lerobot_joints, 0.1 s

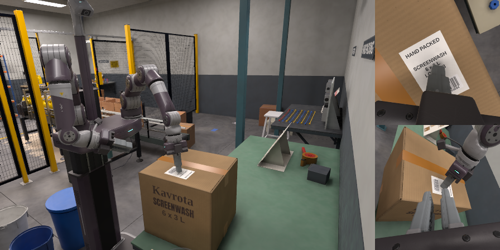R joints 37 22 19 132 -99 -66 133, 375 -174 466, 47 77 -42, 67 0 74, 16. L joints -25 46 14 80 7 25 -21, 535 -46 342, 21 -16 -96, -64 -77 -1, 0. Torso joints 878. Base. Camera 1013 -781 806, -48 83 -29, 87 49 -3
{"right_j1.pos": 37.3, "right_j2.pos": 21.9, "right_j3.pos": 19.1, "right_j4.pos": 131.6, "right_j5.pos": -99.0, "right_j6.pos": -65.8, "right_j7.pos": 132.6, "right_grip.pos": 17, "left_j1.pos": -25.0, "left_j2.pos": 45.7, "left_j3.pos": 13.6, "left_j4.pos": 80.4, "left_j5.pos": 7.4, "left_j6.pos": 25.3, "left_j7.pos": -21.3, "left_grip.pos": 0, "t1.pos": 878.1, "forward.pos": 0.0, "left.pos": 0.0, "turn_left.pos": 0.0}

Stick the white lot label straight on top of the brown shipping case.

{"right_j1.pos": 37.4, "right_j2.pos": 21.8, "right_j3.pos": 19.1, "right_j4.pos": 131.7, "right_j5.pos": -99.1, "right_j6.pos": -65.9, "right_j7.pos": 132.6, "right_grip.pos": 17, "left_j1.pos": -26.1, "left_j2.pos": 43.2, "left_j3.pos": 15.3, "left_j4.pos": 84.1, "left_j5.pos": 8.0, "left_j6.pos": 23.4, "left_j7.pos": -20.9, "left_grip.pos": 0, "t1.pos": 877.8, "forward.pos": 0.3, "left.pos": 0.0, "turn_left.pos": 0.0}
